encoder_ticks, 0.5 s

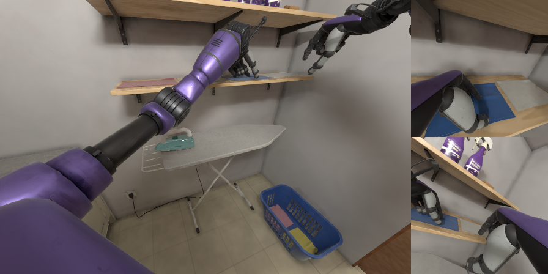R joints 114 21 -77 56 -100 50 -156, 1095 -119 1423, 42 31 -85, 83 26 50, 58, tips 27 24 218, 27 139 219, 11 76 130, -18 70 115, -37 69 104. L joints 98 4 -35 44 22 -76 82, 1179 167 1346, 50 -50 -71, -70 -71 1, 32, tips 26 -44 218, 25 -129 219, 11 -77 130, -18 -70 116, -38 -69 104. Torso joints 392. Camera 145 38 1452, 78 36 -51, 41 -91 -1
3350,2286,1172,2682,908,2617,269,58,27,24,218,27,139,219,11,76,130,-18,70,115,-37,69,104,3165,2088,1654,2543,2298,1178,2977,32,26,-44,218,25,-129,219,11,-77,130,-18,-70,116,-38,-69,104,392

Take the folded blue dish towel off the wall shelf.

3350,2287,1171,2683,907,2617,270,58,27,24,218,27,139,219,11,75,130,-18,70,115,-37,69,104,3161,2090,1655,2557,2300,1173,2976,29,26,-44,218,26,-120,219,11,-76,131,-17,-70,116,-37,-69,104,392
